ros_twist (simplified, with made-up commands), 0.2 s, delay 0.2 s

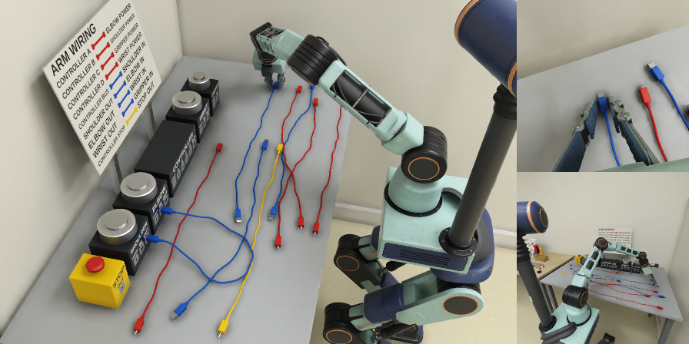R 499 -451 28, -2 -50 -87, -100 4 0, 25. Base. Camera 188 1059 1055, 17 -71 -68, -97 -24 0

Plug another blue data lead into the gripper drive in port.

twist: {linear: {x: -0.001, y: -0.001, z: 0.002}, angular: {x: 0.00, y: 0.00, z: 0.00}}
gripper: {position: 0.000}
cmd_vel: {linear: {x: 0.000, y: 0.000}, angular: {z: 0.00}}
